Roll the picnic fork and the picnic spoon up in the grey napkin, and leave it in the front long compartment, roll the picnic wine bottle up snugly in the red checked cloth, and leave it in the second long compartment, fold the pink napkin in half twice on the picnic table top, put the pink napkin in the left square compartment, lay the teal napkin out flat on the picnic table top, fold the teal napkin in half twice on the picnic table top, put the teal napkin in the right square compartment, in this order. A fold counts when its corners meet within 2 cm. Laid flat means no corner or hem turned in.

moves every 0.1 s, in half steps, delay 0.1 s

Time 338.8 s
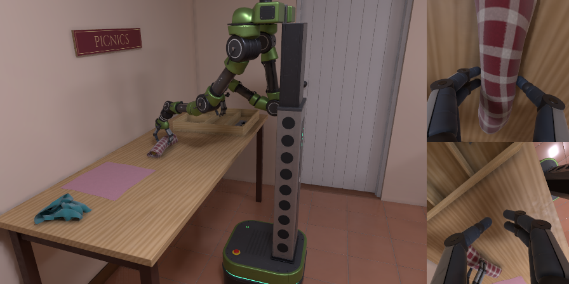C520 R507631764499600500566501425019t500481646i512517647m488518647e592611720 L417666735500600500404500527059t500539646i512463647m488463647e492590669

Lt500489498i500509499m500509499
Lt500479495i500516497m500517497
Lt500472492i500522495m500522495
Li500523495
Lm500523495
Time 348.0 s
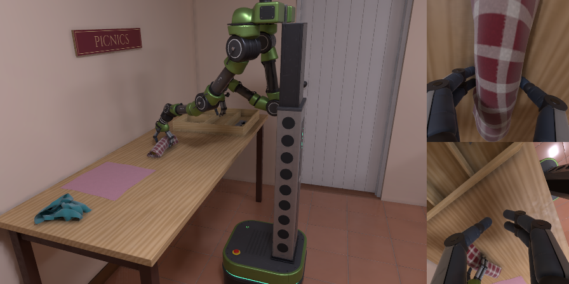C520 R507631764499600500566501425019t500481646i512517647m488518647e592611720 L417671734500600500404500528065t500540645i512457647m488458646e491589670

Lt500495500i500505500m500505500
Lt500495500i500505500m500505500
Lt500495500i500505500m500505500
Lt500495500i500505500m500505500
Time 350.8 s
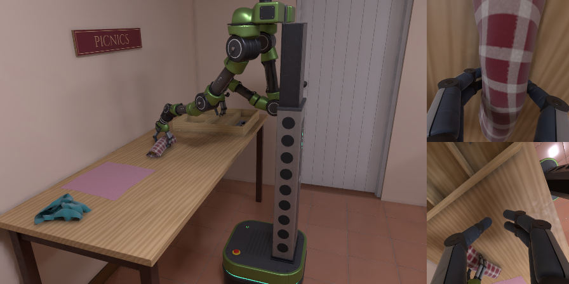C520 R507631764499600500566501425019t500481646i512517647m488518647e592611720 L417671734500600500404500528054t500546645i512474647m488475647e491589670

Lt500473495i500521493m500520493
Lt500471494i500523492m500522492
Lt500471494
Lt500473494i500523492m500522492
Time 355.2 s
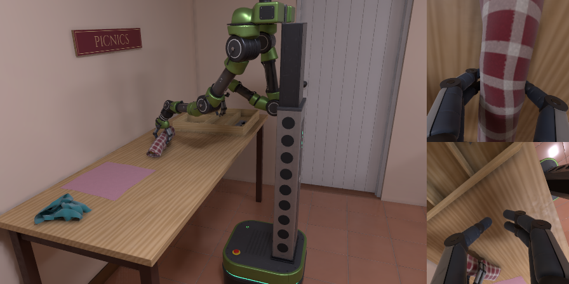C520 R507631764499600500566501425019t500481646i512517647m488518647e592611720 L418665734500600500404500527046t500539644i512476647m488477647e493592668

L502502500
L502506500
L500506500
L500506500
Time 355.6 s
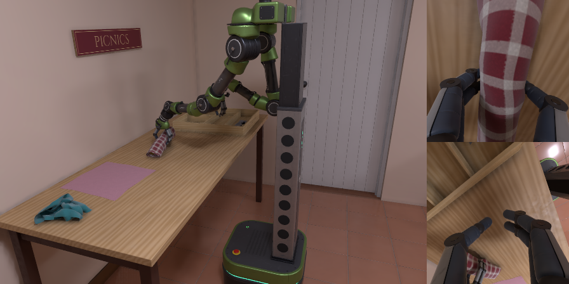C520 R507631764499600500566501425019t500481646i512517647m488518647e592611720 L418667734500600500404500528046t500539644i512476647m488477647e493591669

L500506498
L500506498
L500506498
L500506498502500502500
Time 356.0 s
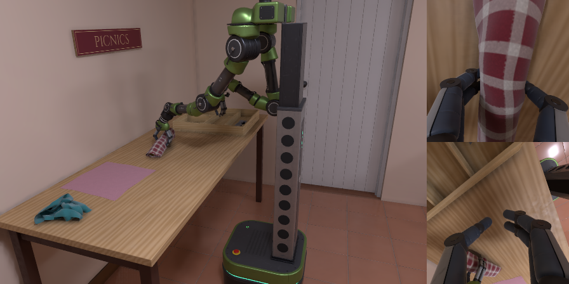C520 R507631764499600500566501425019t500481646i512517647m488518647e592611720 L417669734500600500404500528046t500539644i512476647m488477647e492590669

L500506500
L502504498
L500500500
hold
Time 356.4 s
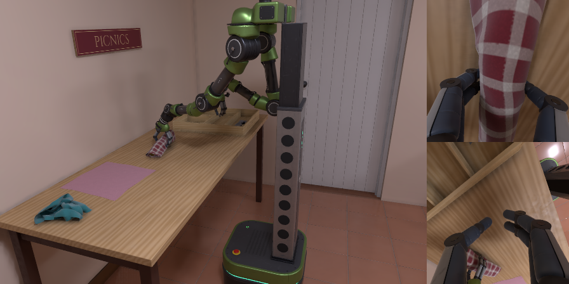C520 R507631764499600500566501425019t500481646i512517647m488518647e592611720 L417671735500600500404499527045t500539644i512476647m488477647e492589670

L502496498
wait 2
Lt500474495
hold
L502498498t500478496i500518494m500517494
Lt500493500i500499499m500498499
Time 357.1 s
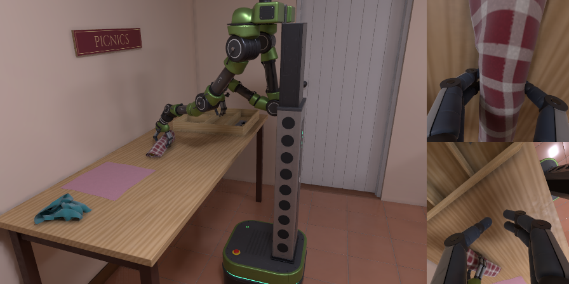C520 R507631764499600500566501425019t500481646i512517647m488518647e592611720 L417671735499600500404499528045t500539644i512476647m488477647e492589670

Lt500509501i500479500m500478500
Lt500514502i500473500m500473500
Lt500517501i500473499m500473499
Lt500509500i500486499m500485499
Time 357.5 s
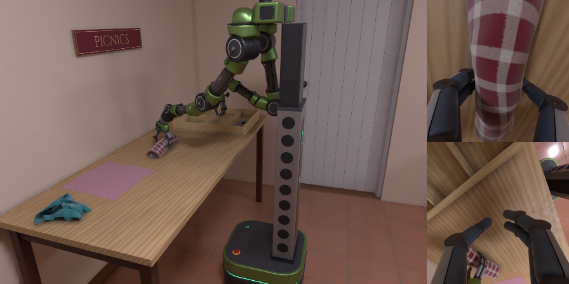C520 R507631764499600500566501425019t500481646i512517647m488518647e592611720 L417671735499600501404499527074t500548646i512456648m488456648e492589670

Li500496499m500495499
Lt500499500m500501500
Lt500499500
hold
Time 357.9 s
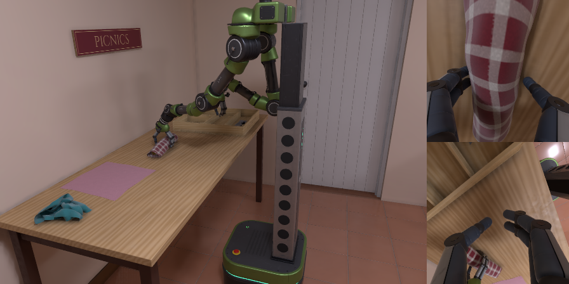C520 R507631764499600500566501425019t500481646i512517647m488518647e592611720 L417671735499600501404499527088t500553645i512448647m488448647e492589670

L500498496
L498498494
L494498492500500498500
L494498490
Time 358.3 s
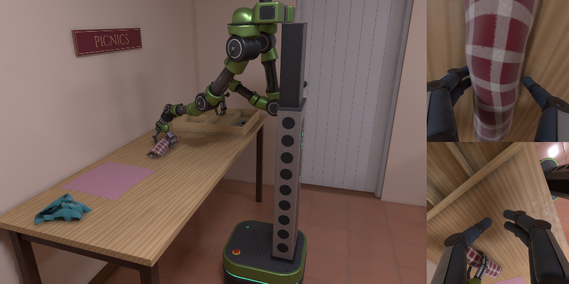C520 R507631764499600500566501425019t500481646i512517647m488518647e592611720 L417671734499600500404499527087t500553645i512448647m488448647e491589670

L492498490
L492498490
hold
hold
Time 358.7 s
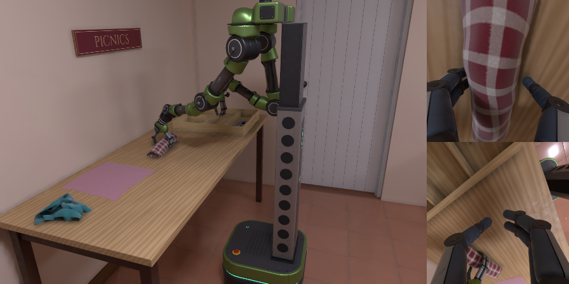C520 R507631764499600500566501425019t500481646i512517647m488518647e592611720 L415671733500600500404500527087t500553645i512448647m488448647e490588670

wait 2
Lt500495500i500505500m500505500
hold
Lt500495500i500505500
Lt500495500i500505500m500505500
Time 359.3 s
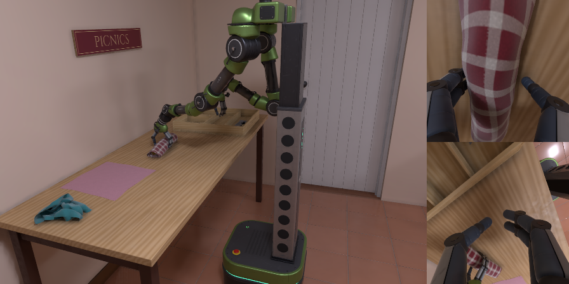C520 R507631764499600500566501425019t500481646i512517647m488518647e592611720 L415671733500600500404500527080t500549645i512452647m488452647e490588670

Lt500495500i500505500m500505500
Lt500495500i500505500m500505500
Lt500495500i500505500m500505500
Lt500495500i500505500m500505500
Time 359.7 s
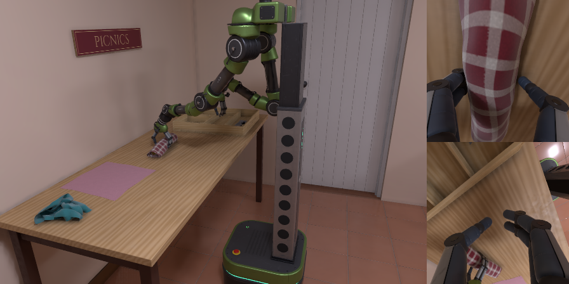C520 R507631764499600500566501425019t500481646i512517647m488518647e592611720 L415671733500600500404500527070t500543645i512457647m488457647e490588670

Lt500495500i500505500m500505500
Lt500495500i500505500m500505500
Lt500495500i500505500m500505500
Lt500495500i500505500m500505500
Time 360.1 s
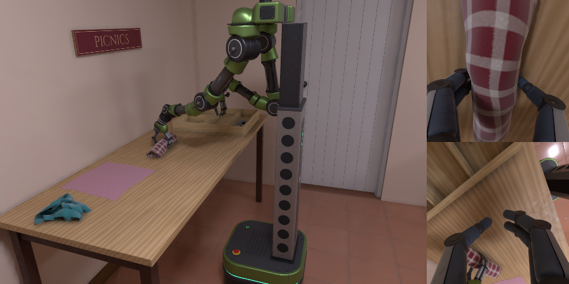C520 R507631764499600500566501425019t500481646i512517647m488518647e592611720 L415671733500600500404500527060t500538645i512460647m488460647e490589670

Lt500495500i500505500m500505500
Lt500495500i500505500m500505500
L500496498t500495500i500505500m500505500
Lt500495500i500505500m500505500
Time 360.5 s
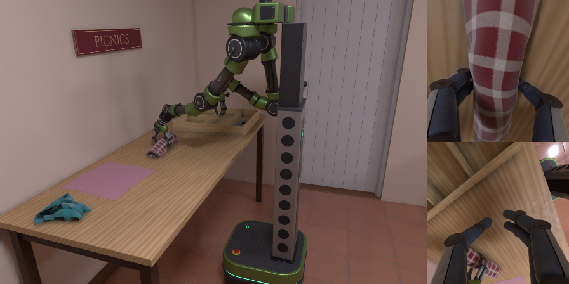C520 R507631764499600500566501425019t500481646i512517647m488518647e592611720 L415671733500600500404500527053t500533646i512463647m488463647e490589670

Lt500495500
Lt500499499
hold
Lm500501499
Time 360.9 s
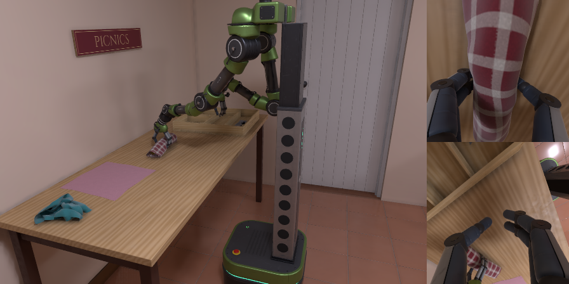C520 R507631764499600500566501425019t500481646i512517647m488518647e592611720 L415671733500600500404500527053t500534646i512464647m488464647e490589670

Lt500491498i500506498m500506498
Lt500481495i500513497m500513497
Lt500472491i500521495m500521495
Lt500472491m500521495
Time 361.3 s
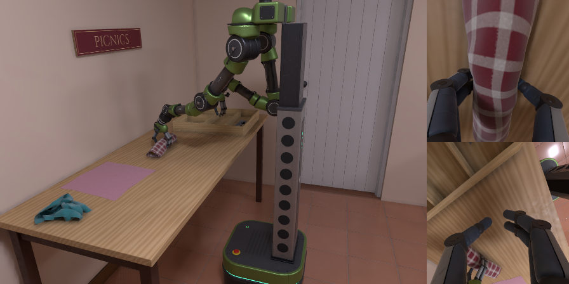C520 R507631764499600500566501425019t500481646i512517647m488518647e592612720 L415672733500600500404500527050t500531645i512464647m488464647e490588670

hold
Li500521495m500521495
hold
L502494498
hold
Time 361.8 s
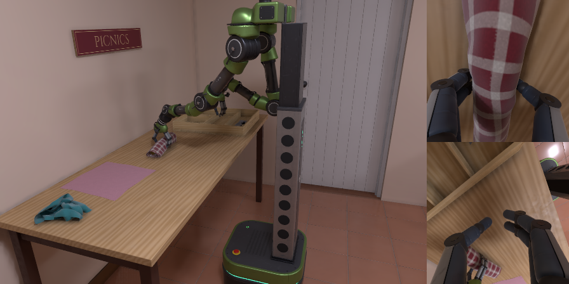C520 R507631764499600500566501425019t500481646i512517647m488518647e592611720 L415672733500600500404500527048t500529644i512465646m488464646e490589670

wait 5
L502490498
hold
L502490498
hold
